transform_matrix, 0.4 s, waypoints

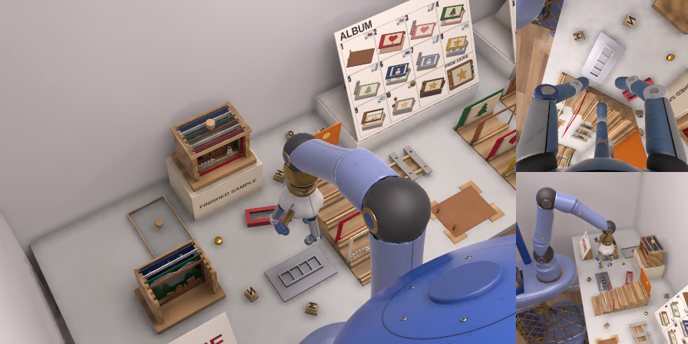R 395 -86 189, -6 2 -100, 99 -13 -6, 46, tips 0 -31 147, 27 15 147, -27 16 147. Base. Camera -142 461 1424, 47 -37 -80, -63 -78 0
matrix: 0.127 0.990 -0.062 0.395 0.992 -0.126 0.018 -0.086 0.010 -0.064 -0.998 0.189; gripper: 0.046; thumb: 0.000 -0.031 0.147; index: 0.027 0.015 0.147; middle: -0.027 0.016 0.147
base: 0.000 0.000 0.000

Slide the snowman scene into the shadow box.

matrix: 0.142 0.989 -0.037 0.331 0.990 -0.142 0.007 -0.226 0.001 -0.037 -0.999 0.186; index: 0.027 0.015 0.146
